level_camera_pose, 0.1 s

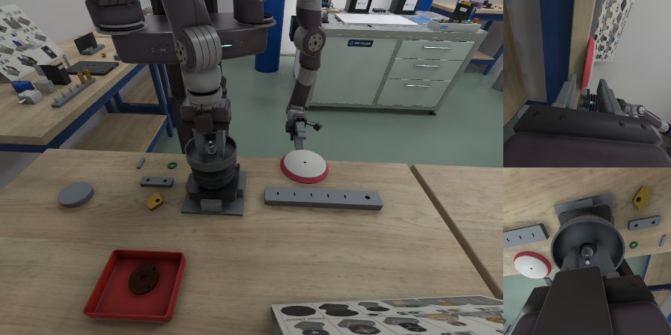R -89 348 434, 0 100 0, -100 0 5, 36. L 182 490 660, -5 0 -100, 0 -100 0, 40. Base. Camera 499, 1 68 73, 100 -2 0
R478587358500600500400500505036 L545622415495500400500400500040 B500500500

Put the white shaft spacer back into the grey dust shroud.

R478584359500600500400500504040
